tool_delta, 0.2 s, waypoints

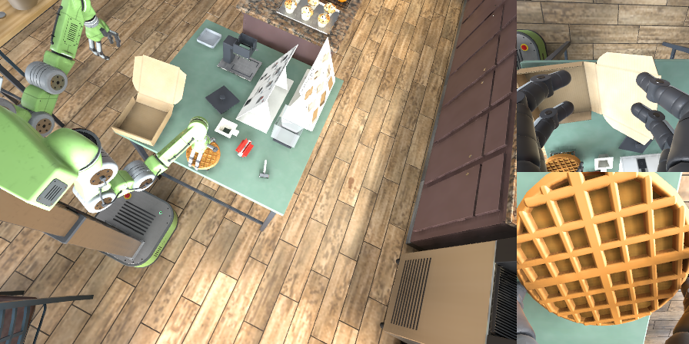R -153 1253 596, -1 100 0, -43 0 -90, 126, tips 19 -88 136, 18 90 136, -18 89 137, -18 -90 136. L -578 987 972, 4 100 9, 44 -10 89, 65, tips 18 41 146, 18 -40 146, -18 -40 146, -18 40 146. Base. Camera 2064, 10 92 37, 99 -11 0

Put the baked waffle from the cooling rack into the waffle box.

R500499500t499511506i500479510m500483508r500518508 L500500500500500500501t500500500i500500500m500500500 B500500500
